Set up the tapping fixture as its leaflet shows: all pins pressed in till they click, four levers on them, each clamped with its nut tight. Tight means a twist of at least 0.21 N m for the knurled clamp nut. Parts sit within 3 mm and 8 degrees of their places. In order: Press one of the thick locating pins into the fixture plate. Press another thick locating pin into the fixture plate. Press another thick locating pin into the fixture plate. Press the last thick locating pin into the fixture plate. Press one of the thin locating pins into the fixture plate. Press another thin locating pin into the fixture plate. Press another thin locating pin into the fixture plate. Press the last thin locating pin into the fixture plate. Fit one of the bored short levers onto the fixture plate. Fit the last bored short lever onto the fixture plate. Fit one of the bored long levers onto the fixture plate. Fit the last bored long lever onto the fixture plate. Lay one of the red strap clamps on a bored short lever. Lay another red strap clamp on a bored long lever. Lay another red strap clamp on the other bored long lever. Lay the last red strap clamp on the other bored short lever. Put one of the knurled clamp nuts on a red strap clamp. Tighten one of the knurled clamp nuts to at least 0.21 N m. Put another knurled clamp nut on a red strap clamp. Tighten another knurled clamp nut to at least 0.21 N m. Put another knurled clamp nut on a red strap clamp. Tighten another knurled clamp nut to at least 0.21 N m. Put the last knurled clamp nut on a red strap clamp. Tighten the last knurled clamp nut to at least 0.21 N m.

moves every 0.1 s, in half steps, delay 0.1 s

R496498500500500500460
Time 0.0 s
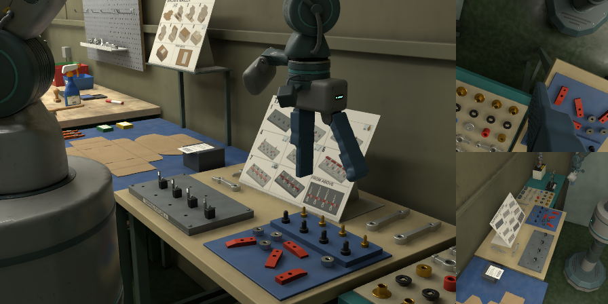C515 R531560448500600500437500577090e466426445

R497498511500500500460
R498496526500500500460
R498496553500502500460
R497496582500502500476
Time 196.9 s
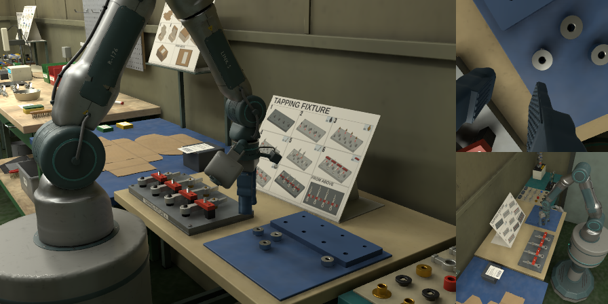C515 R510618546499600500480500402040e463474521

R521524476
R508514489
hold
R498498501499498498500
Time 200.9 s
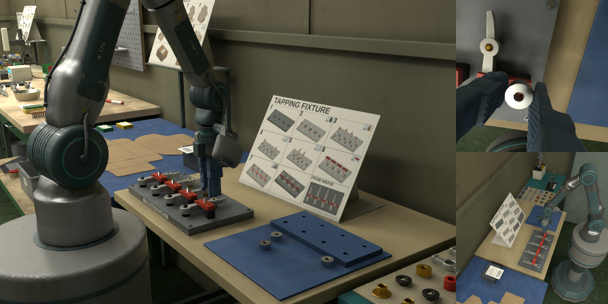C515 R487611563501600500547499412027e448469526

R480508515501488502500
hold
R496502500
hold
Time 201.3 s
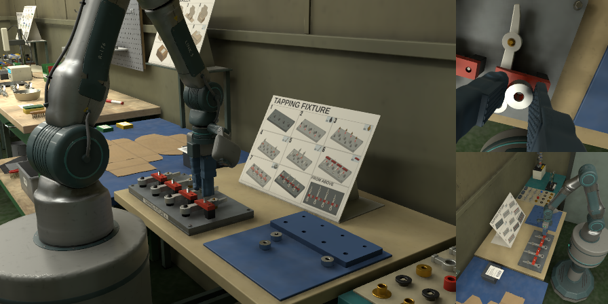C515 R484612566500600500554500416027e446469527

hold
hold
hold
R501498497
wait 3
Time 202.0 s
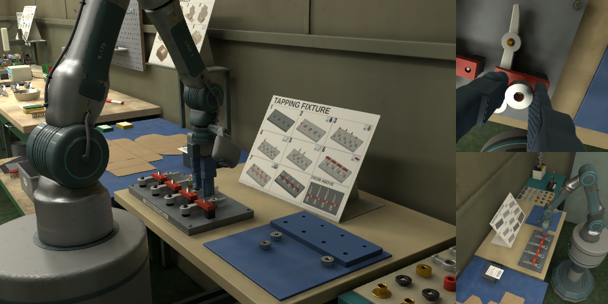C515 R484612566500600500554500416027e447469527

R498506496
R497512495
R499516494
R498514496
R499512498
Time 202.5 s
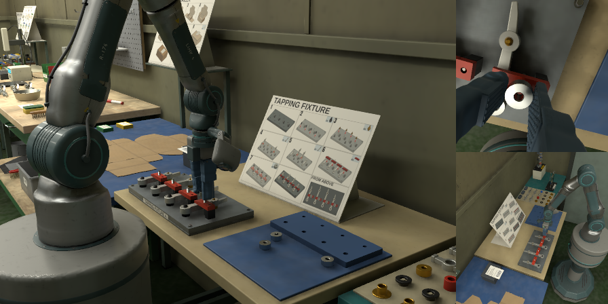C515 R484615565500600500554500416027e448470529

R499508498
hold
R499500498
hold
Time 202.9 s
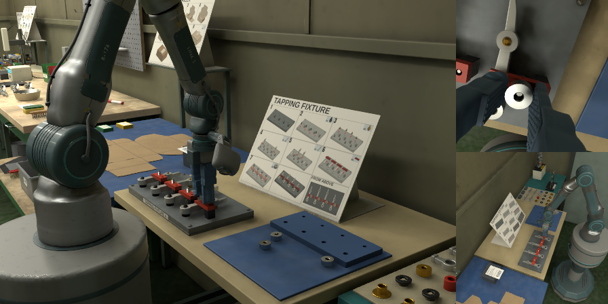C515 R484617565500600500554500416027e449471530

hold
R494500496500546500500
R489500497500592500500
R487500497500614500500
R487500500501614502500
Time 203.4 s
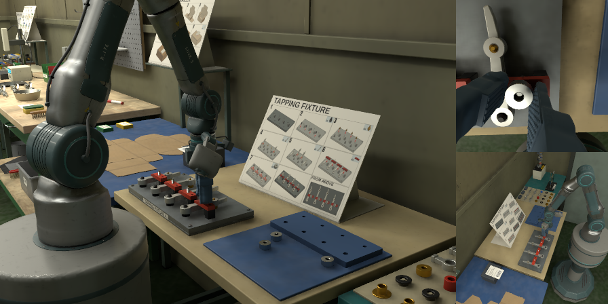C515 R483617565501600500515500401027e449471530

R486500503501614502500
R487500505501616502500
R488500508501616502500
R491500509501614502500
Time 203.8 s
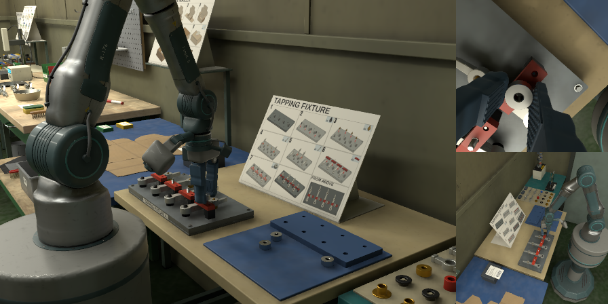C515 R480617566501600499437500423026e447470530

R492500511503614501500
R495500512502616499500
R497500513502616499500
R502500513502614499500
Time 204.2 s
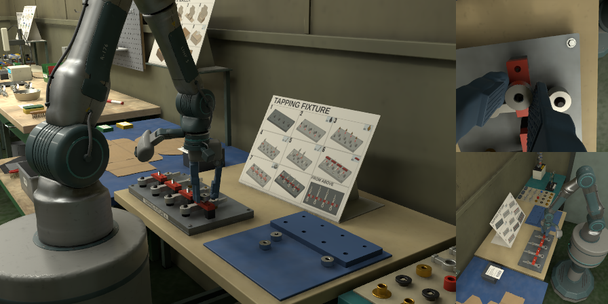C515 R479617568501600499400500495026e447471532

R504500512502614499500
R506500512502614499500
R509500509502616499500
R511500508501616497500
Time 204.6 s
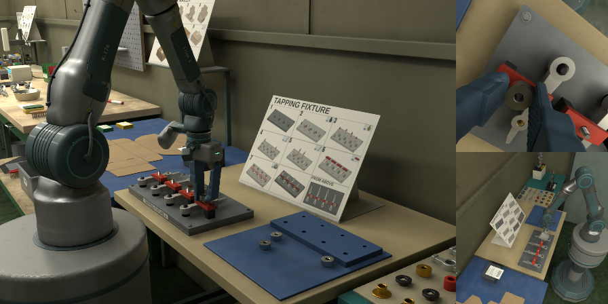C515 R480617571499600499429500571026e448471533

R513500504501614497500
R514500502501614497500
R515500499501614497500
R513500495501614497500
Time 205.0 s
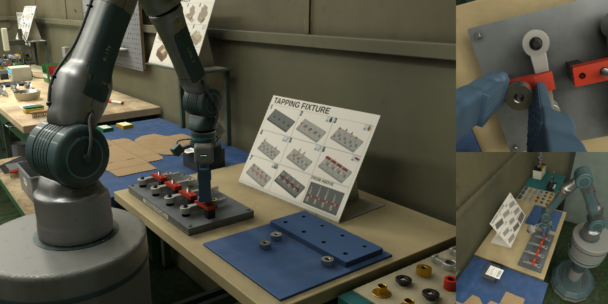C515 R482617572499600500505500600026e449472534

R512500494498614496500
R511500490498616496500
R510500488499616498500
R506500486499614498500
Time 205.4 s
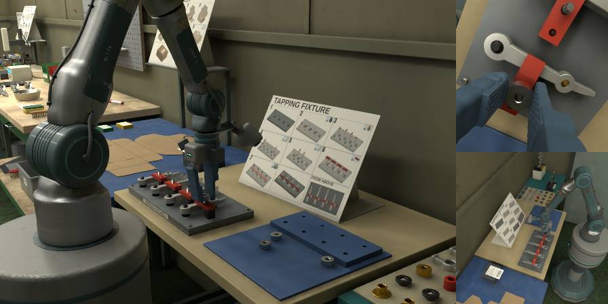C515 R485617570499600500578500563026e450472533

R503500485497614499500
R501500484497614499500
R498500483497614499500
R494500485498606501510
